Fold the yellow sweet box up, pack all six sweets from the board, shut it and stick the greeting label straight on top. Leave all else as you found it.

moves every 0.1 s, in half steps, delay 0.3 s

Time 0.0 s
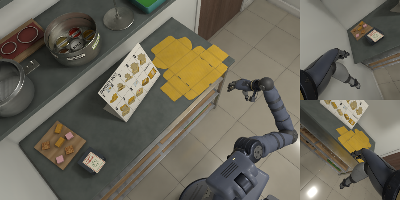C563 R603854428500600500419500559096t515488623i521606624m504606625r487607622l472604602e657852363 L404827266500600500581500441096t515512623i521394624m504394625r487393622l472396602e459823195

hold
R491500496500498502500 L505502505500504500500
R474502488501494504500 L516506514500510500500
R452502477503488507500 L528512524500516500500
R433504469504482511500 L538516533500524500500
R424504465503480513500 L543518538500528500500
R422506463503480513500 L545518538500528500500
R422506463503480513500 L545518538500528500500
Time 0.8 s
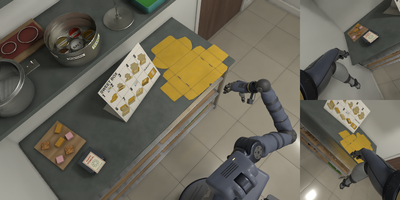C563 R593854424495600501415495552096t515488623i521606624m504606625r487607622l472604602e656854363 L409829271500600500573500432096t515512623i521394624m504394625r487393622l472396602e459824195

R422504465503480513500 L547518539500528498500
R422504465503480513500 L547518541500528498500
R422504465503478515500 L545518540500530500500
R422506463503478515500e488502516 L545518540500530500500
R422504463503480513500 L545518538500528500500
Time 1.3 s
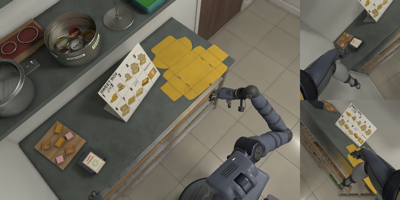C563 R571856415484599503408484535096t515488623i521606624m504606625r487607622l472604602e652857366 L422834281500600500553500415096t515512623i521394624m504394625r487393622l472396602e458827197

R424504463503480513500 L545520536500528498500
R422504465503480515500 L545520536500528498500
R422504465503480515500 L545518538502528500500
R422504465505480513500 L545518540502528500500
R420506463505480513500 L545518540500528498500
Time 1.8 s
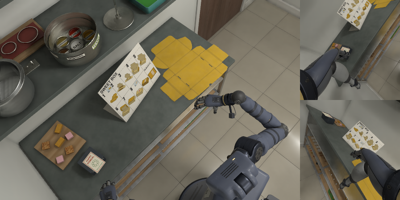C563 R549857405471596501405471516096t515488623i521606624m504606625r487607622l472604602e648857373 L434839291500600499528499404096t515512623i521394624m504394625r487393622l472396602e456831202

R420506463503480515500 L545518540500528500500
R431504469501482513500 L538516533500526500500
R447502479502486509500 L529512525500520500500
R470502487503492507500 L517506514500512500500
R489500496
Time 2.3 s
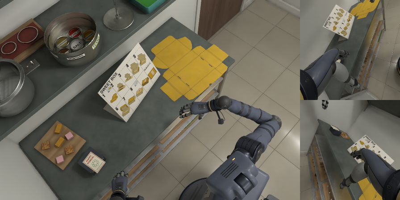C563 R528858395461592498408461498096t515488623i521606624m504606625r487607622l472604602e640855384 L446844302500600500503500400096t515512623i521394624m504394625r487393622l472396602e453837211

L502500500
R500500500
hold
Re491520492
Re472550480
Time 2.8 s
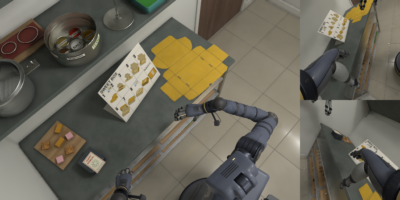C563 R524858394458591497409458494096t515488623i521606624m504606625r487607622l472604602e638855386 L448845304499600500497500400096t515512623i521394624m504394625r487393622l472396602e453838213

Re455570470
Re446574466
Re440570465
Re436564464
Re430558465
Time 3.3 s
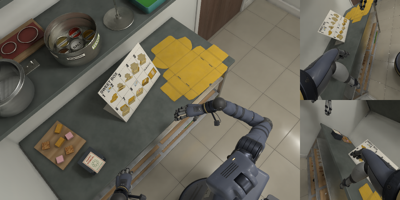C563 R524858394458591497409458494096t515488623i521606624m504606625r487607622l472604602e630868381 L448845304500600500497500400096t515512623i521394624m504394625r487393622l472396602e453838213

Re426552464
Re422546465
Re422538465
Re446522476
hold
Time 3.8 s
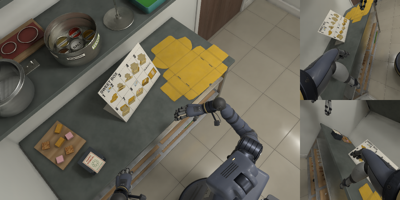C563 R524858394458591497410458494096t515488623i521606624m504606625r487607622l472604602e611883371 L448845304500600500497500400096t515512623i521394624m504394625r487393622l472396602e453838213

hold
hold
B500500497
B500500491
B500500483
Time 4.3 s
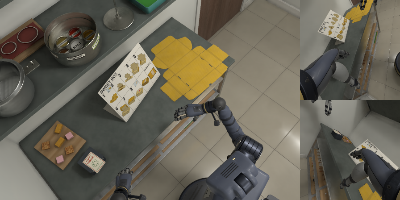C563 R524858394458591497409458494096t515488623i521606624m504606625r487607622l472604602e604886368 L448845304500600500497500400096t515512623i521394624m504394625r487393622l472396602e453838213

B500500475
L502498502 B500500468
R502500500 B500500462
B500500456
B500500449
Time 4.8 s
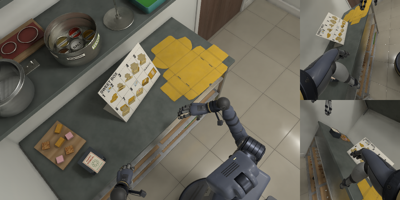C563 R532858397458591500409458500096t515488623i521606624m504606625r487607622l472604602e610886365 L450845312500600500490500400096t515512623i521394624m504394625r487393622l472396602e448838221

R502500500 L502500500 B500500443
L502500502 B500500438
B500500434
B500500429
B500500425
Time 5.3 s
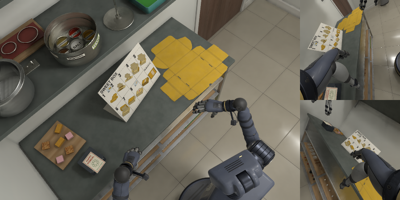C563 R556858402459591509411458518096t515488623i521606624m504606625r487607622l472604602e627886356 L459845336500600500471500404096t515512623i521394624m504394625r487393622l472396602e440838247

B500500422
R502500500 B500500419
L502500500 B500500417
B500500416
B500500415
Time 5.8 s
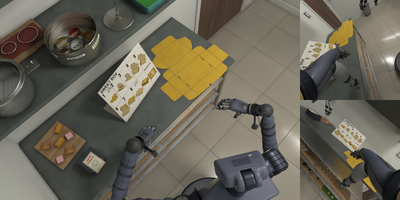C563 R592858402463591520420458542096t515488623i521606624m504606625r487607622l472604602e646886338 L480845365500600500446500416096t515512623i521394624m504394625r487393622l472396602e436838285

B500500414
B500500415
B500500416
B500500418
B500500420
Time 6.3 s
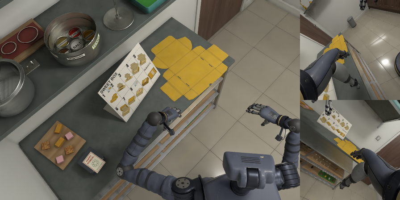C563 R630858389471591530437458565096t515488623i521606624m504606625r487607622l472604602e661886312 L512845389500600500422500437096t515512623i521394624m504394625r487393622l472396602e445838327

B500500423
B500500427
B500500431
B500500436
L498498500 B500500441
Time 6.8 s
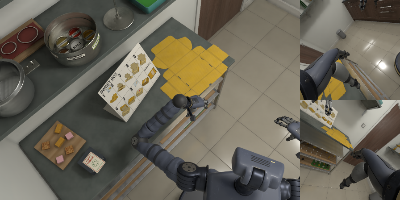C563 R660858368481591537458458581096t515488623i521606624m504606625r487607622l472604602e667886284 L547845402500600500407500463096t515512623i521394624m504394625r487393622l472396602e465838362

B500500446
L498500500 B500500452
B500500459
R498498502 L498500500 B500500466
B500500472
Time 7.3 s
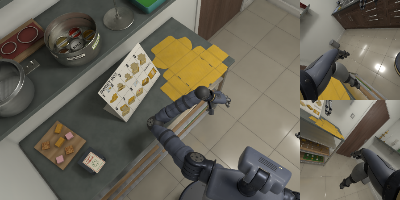C563 R677858347489591541477458588096t515488623i521606624m504606625r487607622l472604602e666886264 L574845405500600500401500483096t515512623i521394624m504394625r487393622l472396602e485838383

B500500479
B500500487
R500500502 L498500500 B500500494
B502500499
B507500500
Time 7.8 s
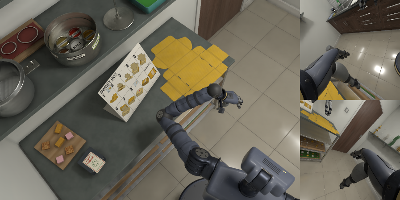C563 R683858337493591541485458590096t515488623i521606624m504606625r487607622l472604602e665886255 L586845404500600500400500493096t515512623i521394624m504394625r487393622l472396602e496838391

B514500501
R502502502 B520500500
B525500500
B531500500
B537500500
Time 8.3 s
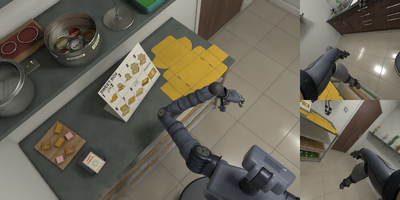C563 R685858341494591542485458590096t515488623i521606624m504606625r487607622l472604602e667886259 L588845408500600501400500493096t515512623i521394624m504394625r487393622l472396602e498838395

B543500500
B547500500
B552500500
B556500500
B560500500
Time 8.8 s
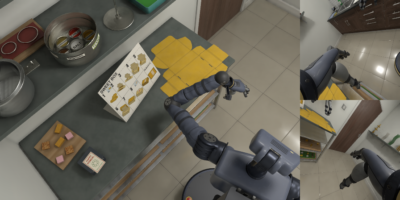C563 R696858359494591541485458590096t515488623i521606624m504606625r487607622l472604602e678886277 L599845426500600501400500493096t515512623i521394624m504394625r487393622l472396602e509838413

B564500500
B567500500
B569500500
B571500500
B573500500
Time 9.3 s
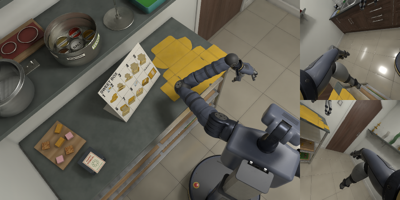C563 R713858387494591541485458590096t515488623i521606624m504606625r487607622l472604602e695886305 L616845454500600500400500493096t515512623i521394624m504394625r487393622l472396602e526838441

B574500500
B574500499
B575500499
B574500500
B573500500
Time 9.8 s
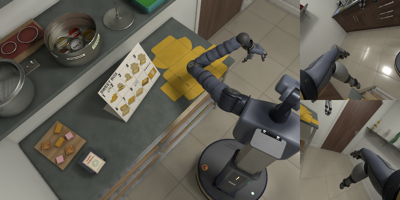C563 R733858421494591541486458590096t515488623i521606624m504606625r487607622l472604602e715886339 L636845488500600500400500493096t515512623i521394624m504394625r487393622l472396602e546838475

B571500500
B570500500
B567500500
B564500500
B561500500
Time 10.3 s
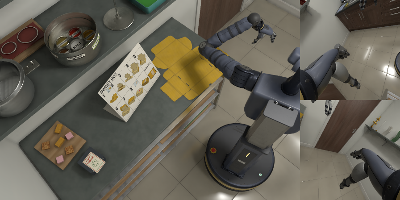C563 R755858457494591541486458590096t515488623i521606624m504606625r487607622l472604602e735886372 L658845525500600500400500493096t515512623i521394624m504394625r487393622l472396602e566838509

B557500500
B552500499
B548500499
B543500500
B538500500
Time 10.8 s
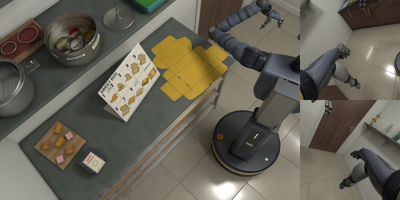C563 R770858482494591541486458590096t515488623i521606624m504606625r487607622l472604602e751886400 L673845549500600500400500493096t515512623i521394624m504394625r487393622l472396602e583838536

B532500500
B526500500
B520500500
B514500500
B508500500
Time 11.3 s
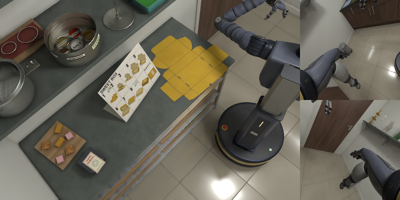C563 R780858498494591541486458590096t515488623i521606624m504606625r487607622l472604602e761886416 L683845566500600500400500493096t515512623i521394624m504394625r487393622l472396602e593838553

B503500501
B500500505
B500500512
B500500521
L498500502 B500500528
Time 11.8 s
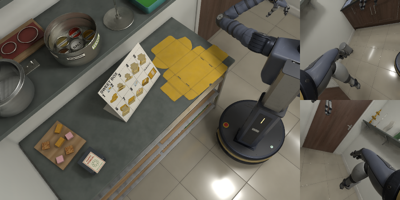C563 R782858502493591541485458590096t515488623i521606624m504606625r487607622l472604602e763886420 L684845569500600500400500493096t515512623i521394624m504394625r487393622l472396602e594838556

B500500535
B500500542
R498500502 L498500500 B500500548
B500500554
B500500559
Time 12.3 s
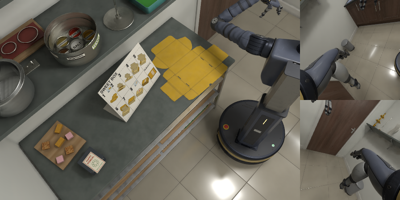C563 R774858514489591540475458587096t515488623i521606624m504606625r487607622l472604602e765886430 L670845570500600500402500482096t515512623i521394624m504394625r487393622l472396602e582838546

B500500564
B500500569
L498500500500498500500 B500500574
B500500577
B500500580
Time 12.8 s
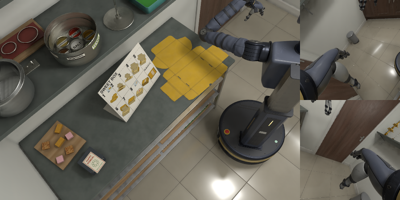C563 R755858536480591537456458580096t515488623i521606624m504606625r487607622l472604602e766886452 L642845566500600500408500460096t515512623i521394624m504394625r487393622l472396602e561838524

B500500582
B500500584
B500500585
B500500585
B500500585
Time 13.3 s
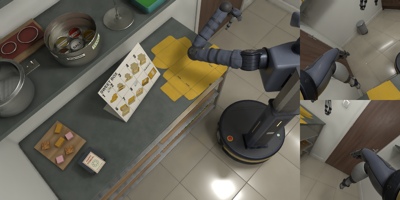C563 R724858557470591529435458563096t515488623i521606624m504606625r487607622l472604602e759886480 L606845552500600500425500434096t515512623i521394624m504394625r487393622l472396602e542838487

B500500584
B500500582
B500500580
B500500577
B500500574
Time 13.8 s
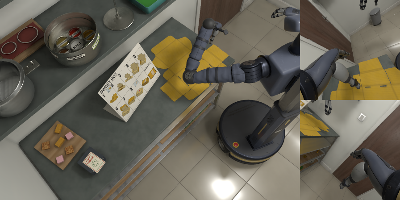C563 R686858567462591518418458540096t515488623i521606624m504606625r487607622l472604602e743886505 L575845527500600500449500414096t515512623i521394624m504394625r487393622l472396602e534838445

B500500569
B500500565
B500500560
L502500500 B500500554
B500500547
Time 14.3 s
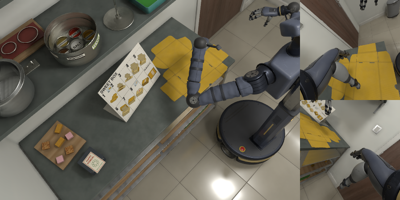C563 R652858567459591508411458516096t515488623i521606624m504606625r487607622l472604602e724886522 L557845498500600500474500404096t515512623i521394624m504394625r487393622l472396602e539838408

B500500541
B500500535
R502500500 L502498502 B500500528
B500500520
L500500502500502500500 B500500512
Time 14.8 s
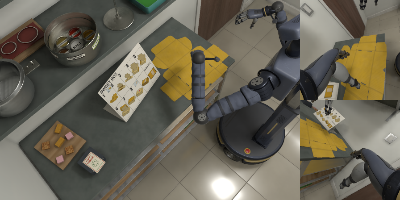C563 R630858562458591500409458500096t515488623i521606624m504606625r487607622l472604602e709886530 L549845476500600500492500400096t515512623i521394624m504394625r487393622l472396602e547838386

R502500502 L500500502 B500500505
hold
hold
hold
L498516510500506500500
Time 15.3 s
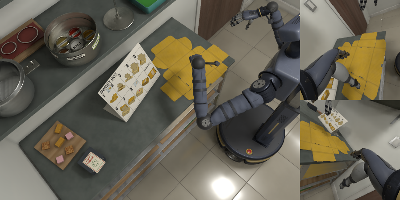C563 R627858560458591499409458497096t515488623i521606624m504606625r487607622l472604602e706886532 L548845473500600500494500400096t515512623i521394624m504394625r487393622l472396602e549838382

L495534522500512500500
L490552537500518500500
L486566546500524500500
L487572550500528500500
L487574550500528500500
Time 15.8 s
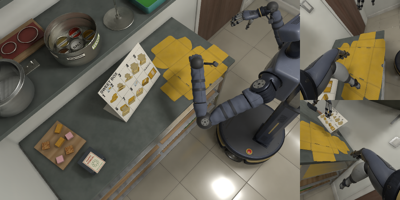C563 R627858560458591499409458497096t515488623i521606624m504606625r487607622l472604602e706886532 L547851477500600500486500401096t515512623i521394624m504394625r487393622l472396602e549841385

L487572550502526500500
L487572550502526500500
L486572548500526502500
L488572547500524502500
L493566533502514500500
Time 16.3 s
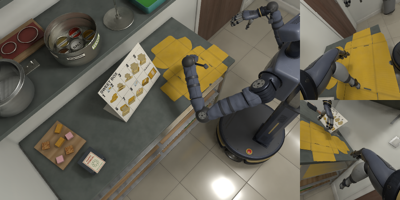C563 R627858561458591499409458497096t515488623i521606624m504606625r487607622l472604602e706886532 L543871491500600500461500408096t515512623i521394624m504394625r487393622l472396602e550850399

L499556516
L501544504
L503534503500500502500
L502526502
L501518504
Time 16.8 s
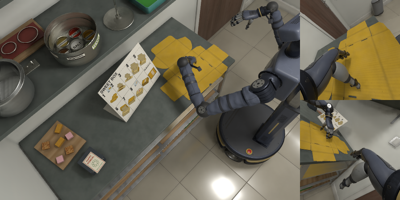C563 R627858561458591499409458497096t515488623i521606624m504606625r487607622l472604602e706886532 L542887498500600500451500413096t515512623i521394624m504394625r487393622l472396602e552856406

L502512502
L500508498
hold
hold
L500504500
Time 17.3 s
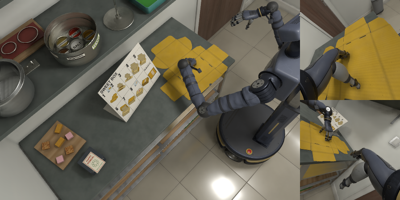C563 R627858560458591499409458497096t515488623i521606624m504606625r487607622l472604602e706886532 L542892499500600500451500413096t515512623i521394624m504394625r487393622l472396602e554857407

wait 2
L507504504
L517504508
L528504514
L535504520498498500500
L540504523
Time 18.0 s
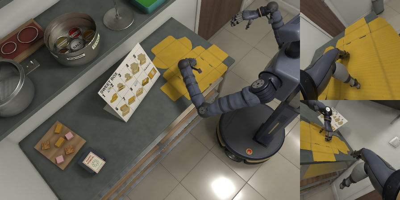C563 R627858560458591499409458497096t515488623i521606624m504606625r487607622l472604602e706886532 L543892500500600501451501413096t515512623i521394624m504395625r487393622l472396602e554858407

L540504523
L539504520
L538504522498498500500m501498501
L540504523
L540504523
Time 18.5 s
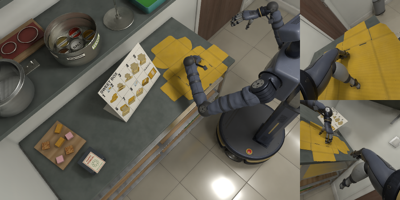C563 R627858560458591499409458497096t515488623i521606624m504606625r487607622l472604602e706886532 L553892505500600501452501412096t515512623i521394624m503395625r487393622l472396602e555860410

L539504520
L539504520m501499500
L541504521498498500500
L540504523m501496499
L540504523
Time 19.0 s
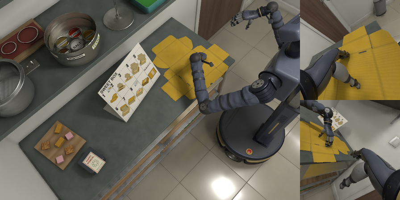C563 R627858560458591499409458497096t515488623i521606624m504606625r487607622l472604602e706886532 L563892512500600501453501412096t515512623i521394624m504396626r487393622l472396602e557862415

L540504523m501495499
L540504523498500502500
L540504523498498500500m501495499
L540504523
L538502522
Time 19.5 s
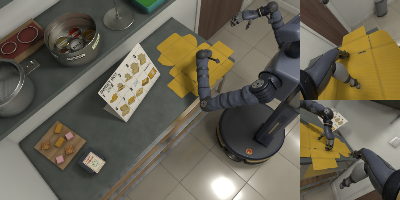C563 R627858560458591499409458497096t515488623i521606624m504606625r487607622l472604602e706886532 L574892517500600501455500411096t515512623i521394624m504394625r487393622l472396602e559864420

L531502517m501495500
L522502513500500502500
L513502507
L506502501498500500500
hold
